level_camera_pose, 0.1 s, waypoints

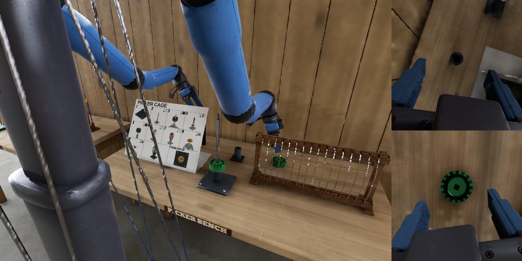R 357 457 870, 31 95 -7, -23 0 -97, 84. L 1 349 1104, 50 85 -17, -31 0 -95, 85. Base. Camera 1309, -1 40 92, 100 3 0
R589614468531595493477500403084 L500587526550585483469500405085 B500500500

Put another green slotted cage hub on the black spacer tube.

R589617468532594492477499403084 L500590526
